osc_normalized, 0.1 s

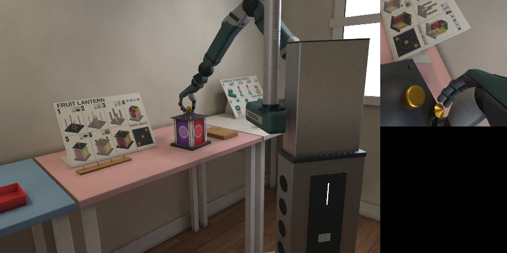R 456 397 169, 14 -9 -99, 55 84 0, 30, tips 15 24 124, 21 69 125, 5 69 125. Base. Camera -990 574 437, 96 -12 -24, -14 -99 -4

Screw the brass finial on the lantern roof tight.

[0.000, 0.000, -0.003, -0.015, -0.030, 0.055, 0.38, 0.000, 0.000, 0.000, 0.000, 0.000, 0.000, 0.000, 0.000, 0.000, 0.000, 0.000, 0.000]
